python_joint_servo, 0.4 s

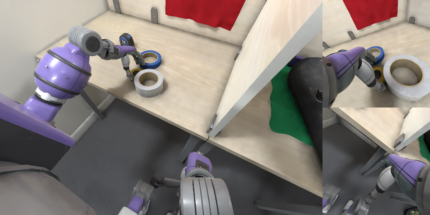R joints 14 3 -47 144 -30 -107 29, 248 -18 -28, -23 0 -97, 97 0 -23, 96, tips 15 -12 123, 21 106 124, 4 106 125, -13 107 122. L joints 36 42 12 112 51 -74 19, 508 333 39, 7 -29 -95, -99 -10 -4, 81, tips 15 1 124, 21 -94 125, 4 -95 125, -12 -96 122. Torso joints 320. Camera 175 33 435, 46 25 -85, 48 -88 0
right.servo_j([0.239, 0.044, -0.824, 2.509, -0.529, -1.869, 0.511])
right.gripper.move(0.096)
right.move_thumb(0.015, -0.012, 0.123)
right.move_index(0.021, 0.106, 0.124)
right.move_middle(0.004, 0.106, 0.125)
right.move_ring(-0.013, 0.107, 0.122)
left.servo_j([0.621, 0.730, 0.207, 1.958, 0.895, -1.291, 0.332])
left.gripper.move(0.081)
left.move_thumb(0.015, 0.001, 0.124)
left.move_index(0.021, -0.094, 0.125)
left.move_middle(0.004, -0.095, 0.125)
left.move_ring(-0.012, -0.096, 0.122)
torso.move(0.320)

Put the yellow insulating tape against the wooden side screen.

left.servo_j([0.592, 0.701, 0.192, 1.934, 0.856, -1.237, 0.317])
left.move_index(0.021, -0.094, 0.126)
left.move_middle(0.004, -0.094, 0.125)
